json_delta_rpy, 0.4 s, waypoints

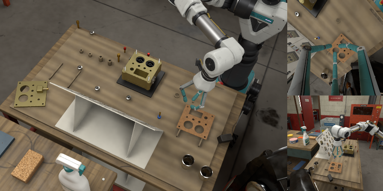R 687 -82 139, 0 -15 -99, -30 94 -15, 27, tips 0 -19 199, 17 10 200, -17 10 200. Base. Camera 1451 65 1250, -51 -24 -83, -51 86 7

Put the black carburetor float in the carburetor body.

{"arm": {"position": {"x": 13.0, "y": 113.7, "z": -29.9}, "rotation": {"roll": -2.5, "pitch": 2.5, "yaw": 14.1}, "grip": 0.16, "thumb": {"thumb_x": 0.0, "thumb_y": -1.0, "thumb_z": 1.0}, "index": {"index_x": 1.0, "index_y": 0.0, "index_z": 0.0}, "middle": {"middle_x": 0.1, "middle_y": 0.0, "middle_z": 0.1}}, "base": {"forward": -0.1, "left": -0.5, "turn_left": 0.0}}
